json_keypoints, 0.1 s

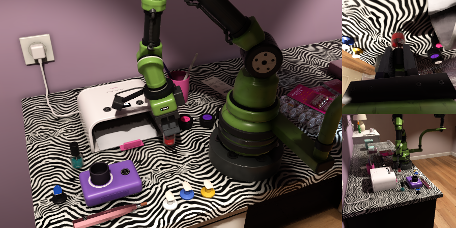R 167 -79 86, -24 6 -97, -21 -98 -1, 18. Camera 422 545 588, -31 -76 -57, -93 38 0
{"arm": {"points": [195.3, -85.4, 201.9, 170.9, -59.7, 85.7, 162.9, -97.3, 85.4]}}

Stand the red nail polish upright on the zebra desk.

{"arm": {"points": [196.3, -84.8, 188.0, 171.6, -62.1, 71.6, 164.8, -93.8, 71.4]}}
